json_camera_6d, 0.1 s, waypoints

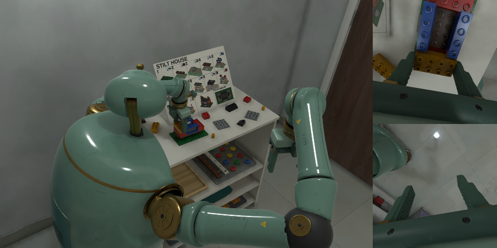R 274 118 851, -2 79 61, 100 -4 9, 73. L -28 7 1383, 0 73 69, 52 59 -62, 63. Base. Camera 926, 2 -79 -61
{"right": {"position": [0.274, 0.118, 0.851], "rotation": [-0.096, -0.611, 0.785, 0.995, -0.042, 0.090], "gripper": 0.073}, "left": {"position": [-0.028, 0.007, 1.383], "rotation": [0.856, -0.357, 0.374, 0.517, 0.586, -0.624], "gripper": 0.063}, "base": [0.000, 0.000, 0.000]}

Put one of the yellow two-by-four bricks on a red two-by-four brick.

{"right": {"position": [0.275, 0.117, 0.851], "rotation": [-0.097, -0.619, 0.780, 0.995, -0.045, 0.088], "gripper": 0.073}, "left": {"position": [-0.028, 0.020, 1.395], "rotation": [0.856, -0.303, 0.420, 0.517, 0.536, -0.668], "gripper": 0.052}, "base": [0.000, 0.000, 0.000]}
